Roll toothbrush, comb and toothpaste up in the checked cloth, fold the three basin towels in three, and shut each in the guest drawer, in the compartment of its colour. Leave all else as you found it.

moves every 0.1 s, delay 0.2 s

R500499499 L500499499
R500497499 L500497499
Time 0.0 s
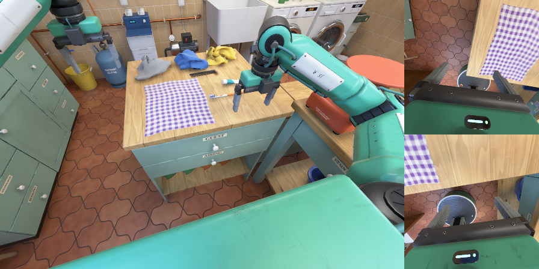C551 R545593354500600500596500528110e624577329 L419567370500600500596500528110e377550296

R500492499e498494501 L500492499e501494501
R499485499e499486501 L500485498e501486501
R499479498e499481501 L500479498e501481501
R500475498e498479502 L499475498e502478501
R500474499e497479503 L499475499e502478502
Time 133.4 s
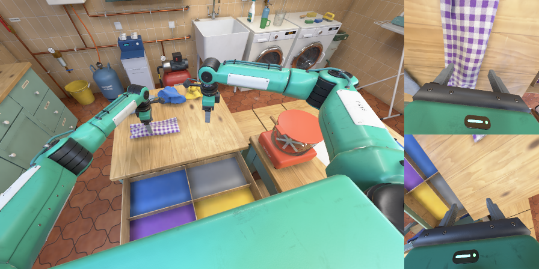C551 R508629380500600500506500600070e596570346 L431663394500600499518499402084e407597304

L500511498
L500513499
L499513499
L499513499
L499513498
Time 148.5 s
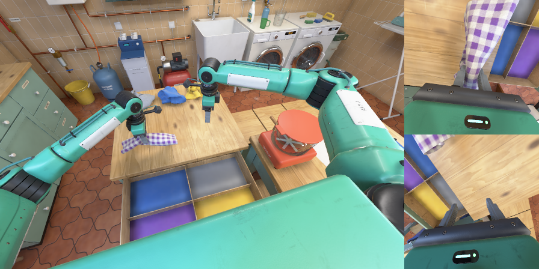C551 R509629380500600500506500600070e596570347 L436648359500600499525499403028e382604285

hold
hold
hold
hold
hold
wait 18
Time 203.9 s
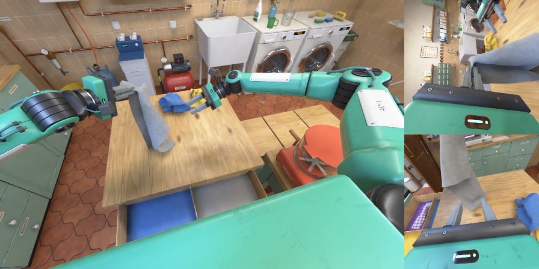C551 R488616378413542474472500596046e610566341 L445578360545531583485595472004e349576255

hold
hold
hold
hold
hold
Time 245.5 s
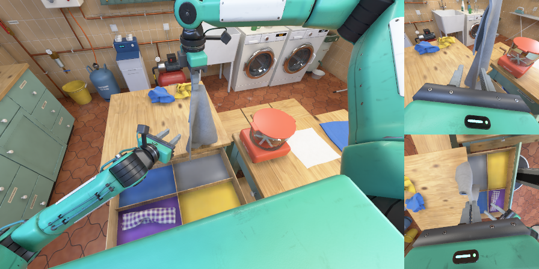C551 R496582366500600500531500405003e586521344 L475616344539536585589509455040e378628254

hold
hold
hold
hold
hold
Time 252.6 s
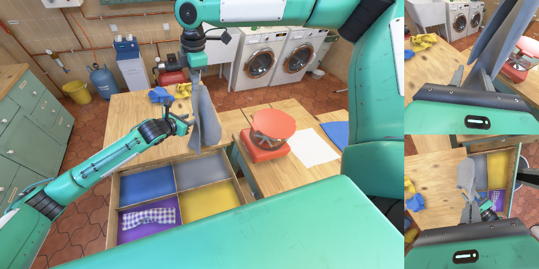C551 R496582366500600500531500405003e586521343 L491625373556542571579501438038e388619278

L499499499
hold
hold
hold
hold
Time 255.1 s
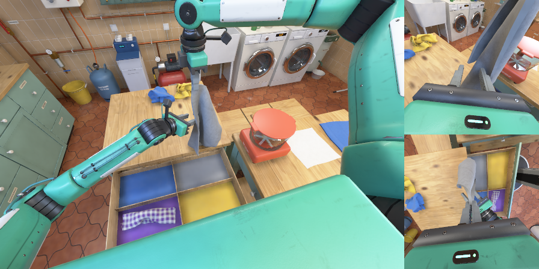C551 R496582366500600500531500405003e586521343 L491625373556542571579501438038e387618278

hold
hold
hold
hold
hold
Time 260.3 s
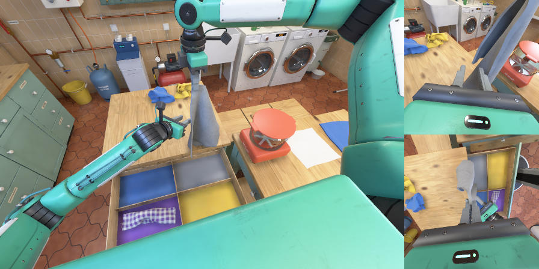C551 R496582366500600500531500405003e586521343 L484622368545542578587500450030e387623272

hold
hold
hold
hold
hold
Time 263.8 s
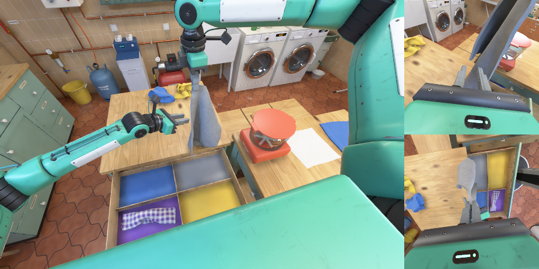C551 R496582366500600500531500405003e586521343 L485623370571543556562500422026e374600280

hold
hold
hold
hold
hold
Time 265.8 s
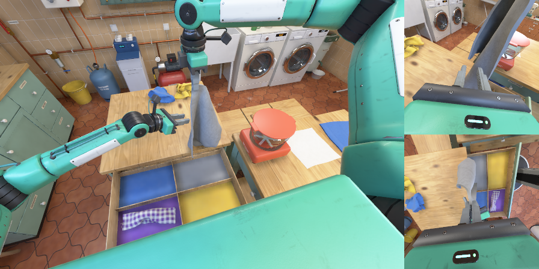C551 R496582366500600500531500405003e586521343 L485623370571543555562500421026e374599280

hold
hold
hold
hold
hold
hold
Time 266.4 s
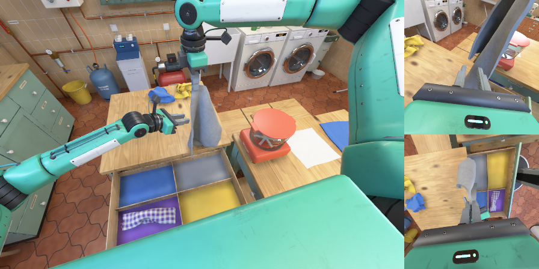C551 R496582366500600500531500405003e586521343 L485623370571543555562500421026e374599280

hold
hold
hold
hold
hold
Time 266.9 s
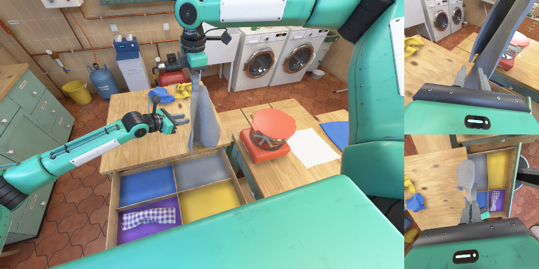C551 R496582366500600500531500405003e586521343 L485623370571543555562500421026e374599280

hold
hold
hold
hold
hold
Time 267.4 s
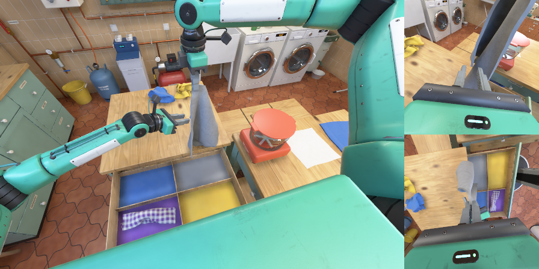C551 R496582366500600500531500405003e586521343 L485623370571543555562500421026e374599280

hold
hold
hold
hold
hold
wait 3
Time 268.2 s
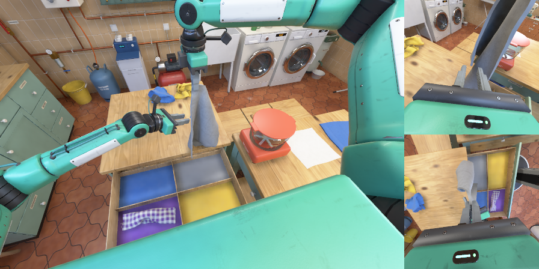C551 R496582366500600500531500405003e586521343 L485623370571543555562500421026e374599280

hold
hold
hold
hold
hold
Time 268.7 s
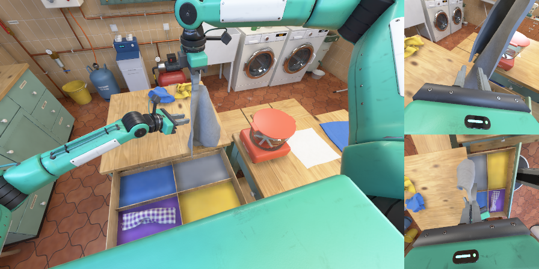C551 R496582366500600500531500405003e586521343 L485623370571543555562500421026e374599280

hold
hold
hold
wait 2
L502497502500503500500
L503495506500506500500
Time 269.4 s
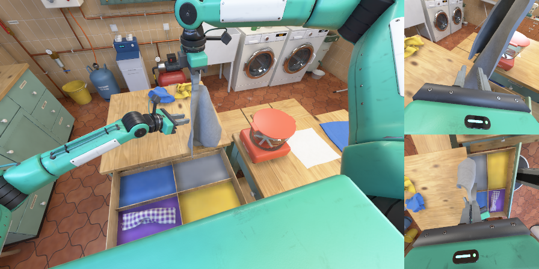C551 R496582366500600500531500405003e586521343 L485623370571543555562500421026e374599280

L504493510500508501500
L504493511500508501500e505480516
L507496509500506500500e508490513
L510500507500504499500e511501510
L512503505500502500500
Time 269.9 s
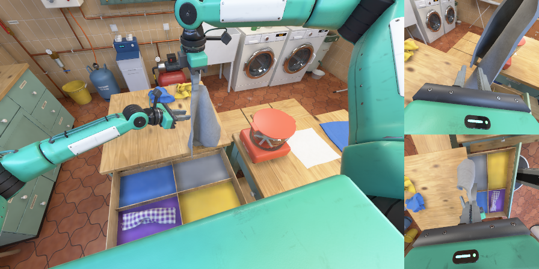C551 R496582366500600500531500405003e586521343 L486621374576543548553500415026e375591286

L512505505
L513506506
L513507506
L511506504
L509504503
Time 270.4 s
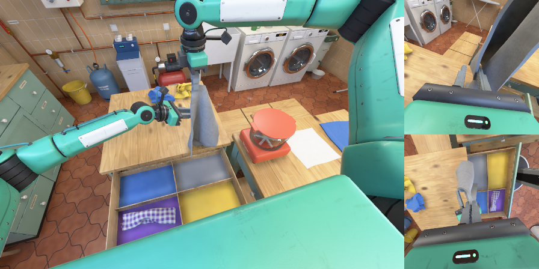C551 R496582366500600500531500405003e586521343 L492623379578543545550500413026e380592291

L505501501
hold
L500499498
hold
hold
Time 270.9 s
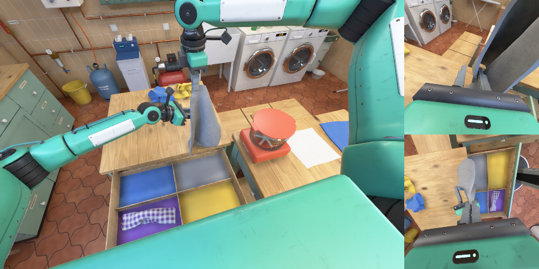C551 R496582366500600500531500405003e586521343 L496625380578543545550500413026e384593293

hold
hold
hold
hold
hold
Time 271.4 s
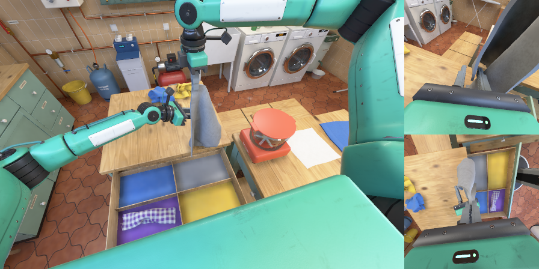C551 R496582366500600500531500405003e586521343 L496625380578543545550500413026e384593293

hold
hold
hold
hold
hold
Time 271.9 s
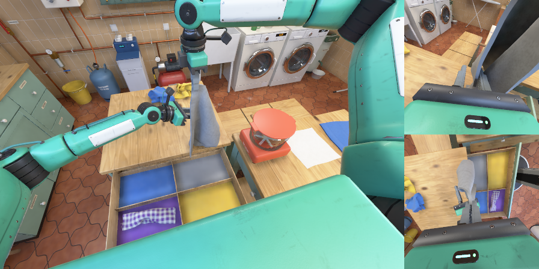C551 R496582366500600500531500405003e586521343 L496625380578543545550500413026e384593293

hold
hold
hold
hold
hold
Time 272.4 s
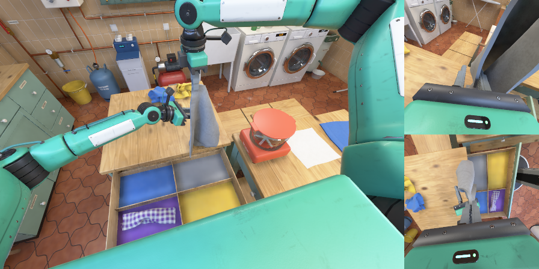C551 R496582366500600500531500405003e586521343 L496625380578543545550500413026e384593293

hold
hold
hold
hold
hold
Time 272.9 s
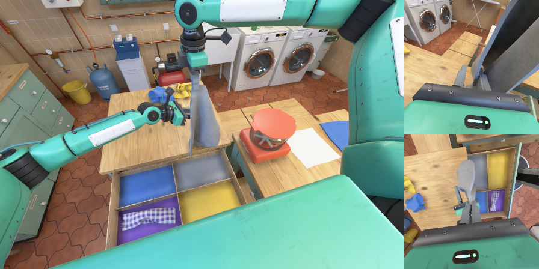C551 R496582366500600500531500405003e586521343 L496625380578543545550500413026e384593293

hold
hold
hold
hold
hold
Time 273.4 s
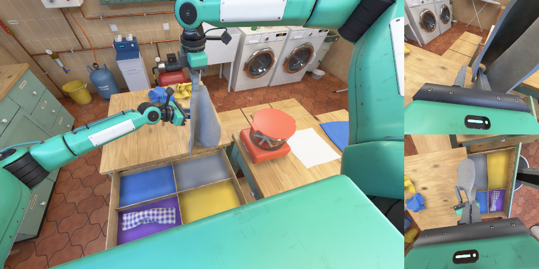C551 R496582366500600500531500405003e586521343 L496625380578543545550500413026e384593293

L500499499500500500474
hold
hold
hold
hold
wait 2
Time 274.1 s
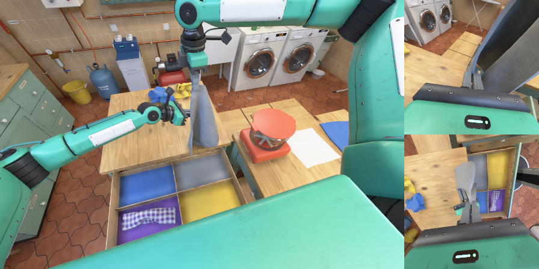C551 R496582366500600500531500405003e586521343 L496625381578543545550500413003e384593293

hold
hold
hold
hold
hold
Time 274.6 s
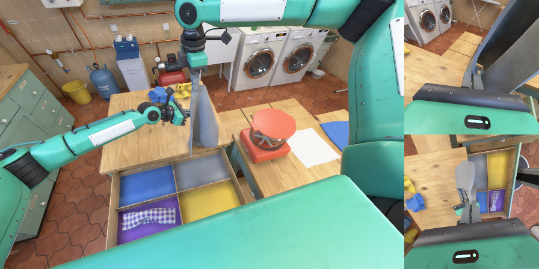C551 R496582366500600500531500405003e586521343 L496625381578543545550500413003e384593293

hold
hold
hold
hold
hold
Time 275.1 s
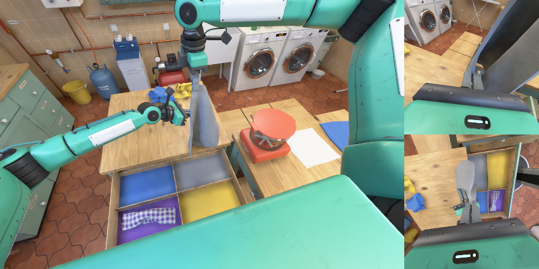C551 R496582366500600500531500405003e586521343 L496625381578543545550500413003e384593293

hold
hold
hold
hold
hold
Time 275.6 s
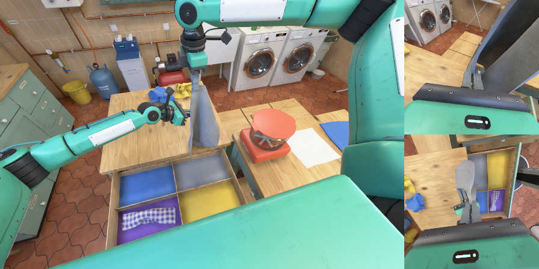C551 R496582366500600500531500405003e586521343 L496625381578543545550500413003e384593293

hold
hold
hold
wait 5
R500499498500497500500 L500498497
R501499498500493500500 L499498497
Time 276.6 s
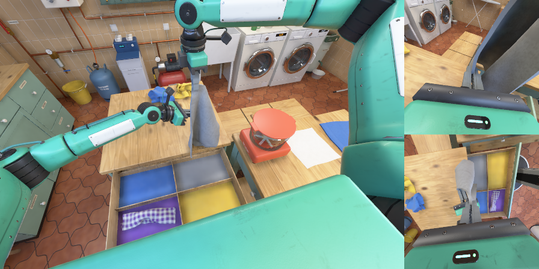C551 R496582366500600500531500405003e586521343 L496625381578543545550500413003e384593293

R501500498500489500500 L499498496500501501500
R502500498500486500500 L499499495
R502500497500484500500 L498499495500501501500
R502500497500484500500 L498499495499501501500
R502500498501484500500 L498499495499501501500
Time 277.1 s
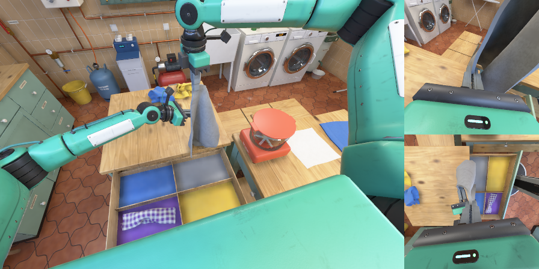C551 R496583365500600500546500411003e587523344 L496625380578544544549500413003e383593293

R502500498500484500500e500502501 L498499495500501501500
R502501497500484500500 L498499495500502501500
R502500497500484500500 L499498495
R502500498500484500500 L499499495499501501500
R502501498500484500500 L498499495499501502500
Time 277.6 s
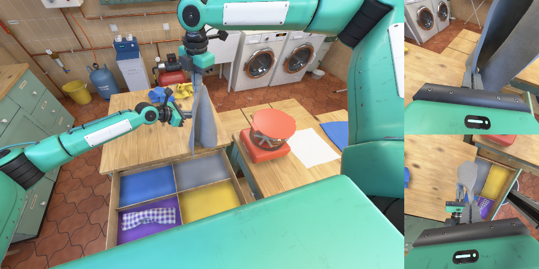C551 R497583365500600500570500428003e588524344 L494625378578546542547500412003e382592292

R502501498500484500500 L498499495
R502500498500484500500 L498499495500501501500
R502500497500484500500 L498499495500502501500
R502500497500484500500 L498499495500502501500
R501500498500484500500e499502501 L498499495499501501500
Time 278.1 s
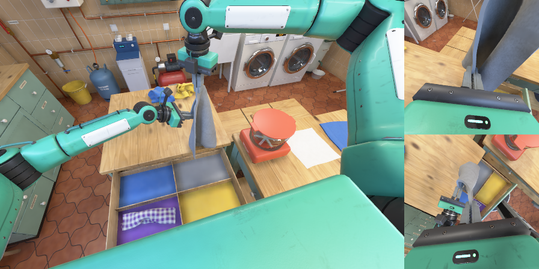C551 R499584364500600500588500452003e589527344 L493625376578548540546500411003e381591291

R501500498500484500500 L498499495499501501500
R502500498501484500500 L498499495500502501500
R502500498501484500500 L499499495500502501500
R502500497500484500500 L499499495499501502500
R502500497500484500500 L498498495
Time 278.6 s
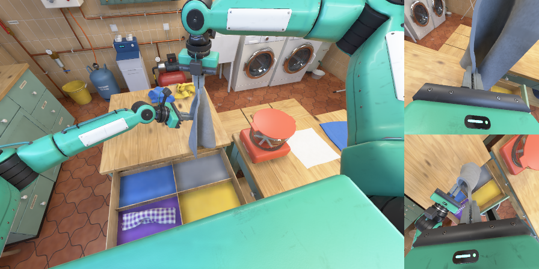C551 R500585364500600500598500480003e591528344 L492625374578550538543500410003e380591291

R502501497500484500500 L498498495500501501500
R502501497500484500500 L498499494500502501500
R502500498500484500500e500502500 L498499495
R502500498500484500500 L498498495499501502500
R504501498500484500500 L498497494499502503500e499491503
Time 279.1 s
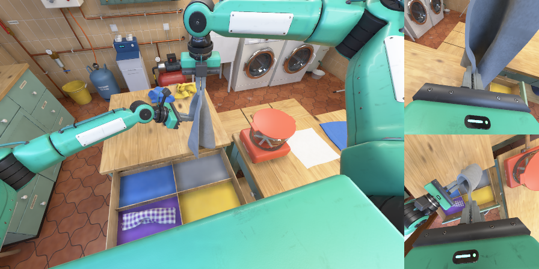C551 R501586363500600500599500510003e592531345 L491625372578552535542500409003e379590290

R505501498500485500500 L498497493499502504500e499490503
R503500498500491500500
L499499497
hold
hold
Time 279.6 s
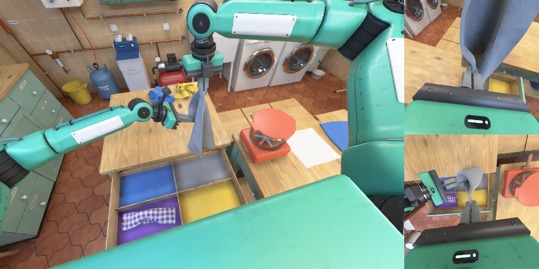C551 R502586363500600499594501535003e594532344 L490624370576556533540500408003e378586291

hold
hold
hold
hold
R502501498501493500500 L499498496499501502500
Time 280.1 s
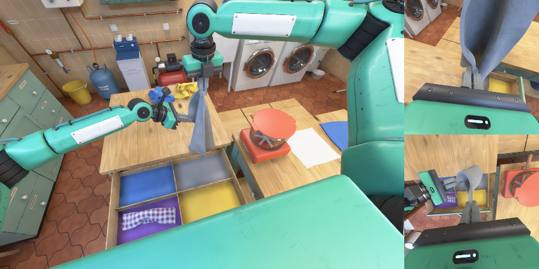C551 R502586363500600499594500535003e594532344 L490624370576556533540500408003e378586291

R505502498501486500500 L498497493498502505500
R506503497500484500500 L498496492498502506500
R506503497500484500500 L498497491498502505500
R506502498500484500500 L497496492498502505500
R506502498500484500500 L496497492498502505500
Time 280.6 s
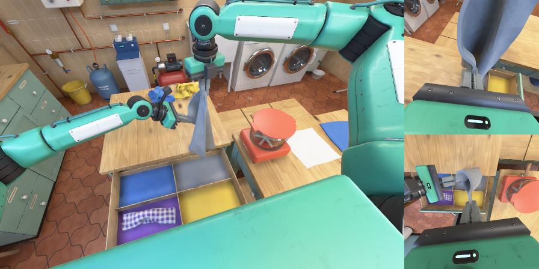C551 R504587363500600500587500550003e595533344 L489624368573561530538500407003e377583291

R505502497500484500500e503501499 L496497491498502506500
R505502497500484499500 L497497491498502506500
R506501497500484500500 L497496491498502505500
R506502497500484500500 L497496492498502505500
R506502498500484500500 L497497492498502505500
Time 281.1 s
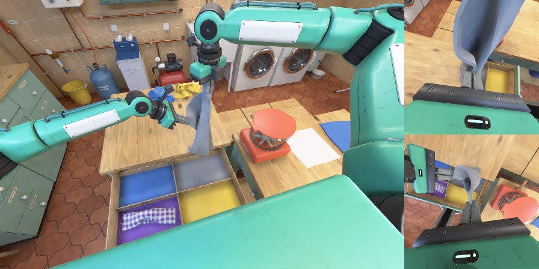C551 R507589362500600500568500573003e598535344 L487622364568569525535500406003e377578292

R505503498500484500500 L497497491498502505500
R505503497500484500500 L497496491498502505500
R505502497500484500500 L497497492498502506500
R506502497500484500500 L497497492498502506500
R506502497500484500500 L497497492499502505500
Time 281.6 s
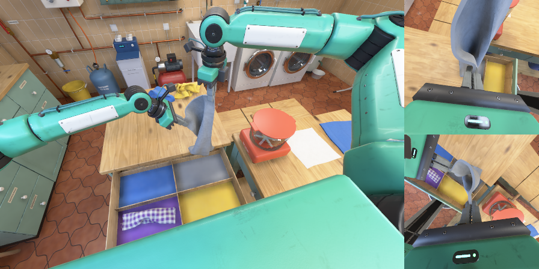C551 R510591362500600499543501590003e601538343 L486621360562576521532500405003e376573293

R506502497501484500500e505501498 L496496492498502505500
R505502497501484500500 L496496492498502506500
R505503497500485500500 L496495491498502506500
R506505497500486500500 L496495491498501508500e504484505
R508507497500488500500 L495491491497501511500
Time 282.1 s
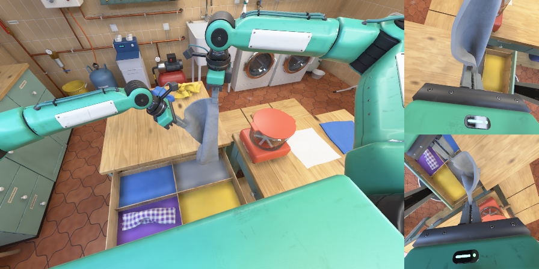C551 R513592361500600500515500599003e604539342 L484620357554583516529500404003e377568295

R509509497500490500500 L495488490496501513500
R509510497500491500500 L495487488495500515500
R508511497500491500500 L495486488495500516500
R509511497500491500500 L494485489496500515500
R509511497500491500500 L493485490496500515500
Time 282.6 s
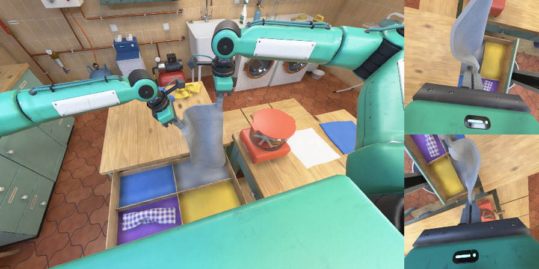C551 R517597360500600500493500600003e608543340 L481615352536593510528499404003e381557299

R508510496500491500500 L493485489495500516500e519474509
R508510496500491499500 L494486489495500515500e521475509
R507508497501493500500 L495487491497501512500
R504505497501495500500 L496490493498501509500
R501502498500497500500
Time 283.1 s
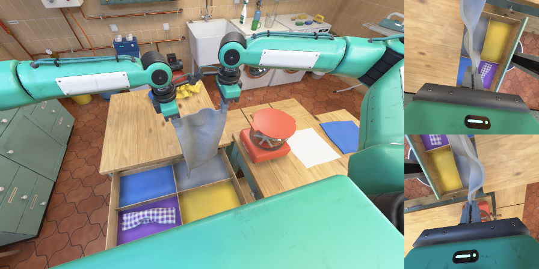C551 R522603359500600499477501597003e613546338 L478608347508600502528499404003e391543304

L498498497499500501500
hold
hold
L500499499
R500499498
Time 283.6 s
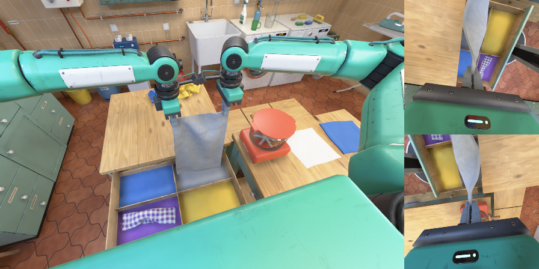C551 R523605359500600500472500596003e614547338 L477606345500600499528499404003e394539305

hold
hold
hold
hold
hold
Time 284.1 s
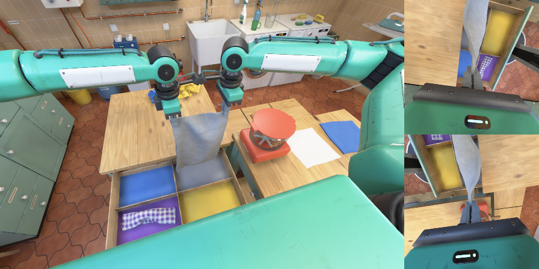C551 R523605359500600500472500596003e614547337 L477605345500600499528499404003e394539305

hold
hold
hold
hold
hold
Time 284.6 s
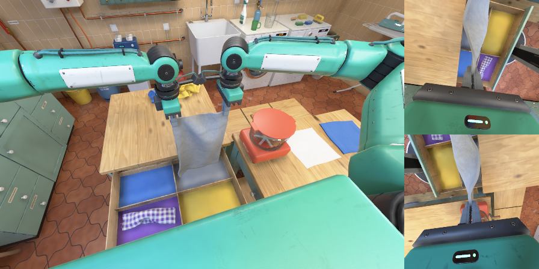C551 R523605359500600500472500596003e614547337 L477606345500600499528499404003e394539305

hold
hold
hold
hold
hold
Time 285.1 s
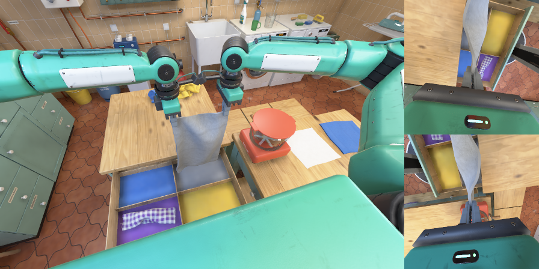C551 R523605359500600500472500596003e614547337 L477606345500600499528499404003e394539305

hold
hold
hold
hold
hold
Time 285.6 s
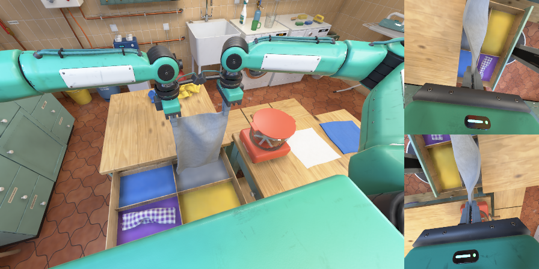C551 R523605359500600500472500596003e614547337 L477606345500600499528499404003e394539305

hold
hold
hold
hold
hold
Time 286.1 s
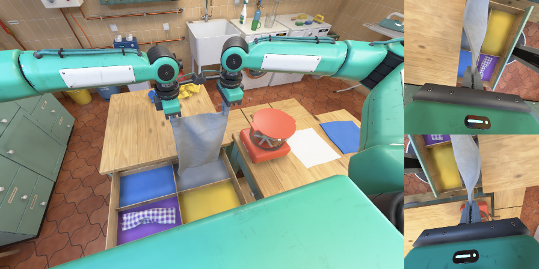C551 R523605359500600500472500596003e614547337 L477606345500600499528499404003e394539305

hold
hold
hold
hold
hold
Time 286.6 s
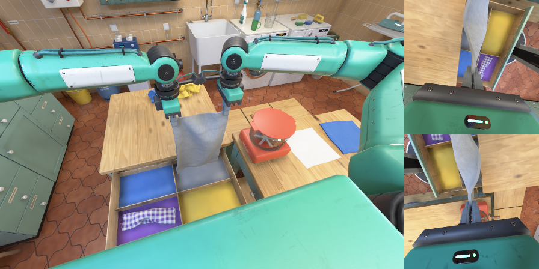C551 R523605359500600500472500596003e614547337 L477606345500600499528499404003e394539305

hold
hold
hold
hold
hold
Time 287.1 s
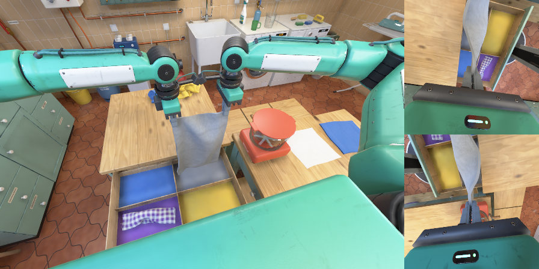C551 R523605359500600500472500596003e614547337 L477606345500600499528499404003e394539305

hold
hold
L500499499
R500499500 L501499500 B499501500
R502499502 L502499501 B498503500
